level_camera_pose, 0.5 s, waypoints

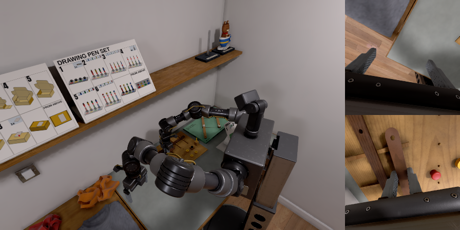R -89 1158 1075, 0 100 0, 67 0 -74, 22. L -198 841 545, 0 100 0, 49 0 87, 110. Base. Camera 1201, -2 59 80, 100 4 0
R478790519500600500567500426022 L451710386500600500549500587110 B500500500

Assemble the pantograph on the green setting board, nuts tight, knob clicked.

R485777525500600500566500425000
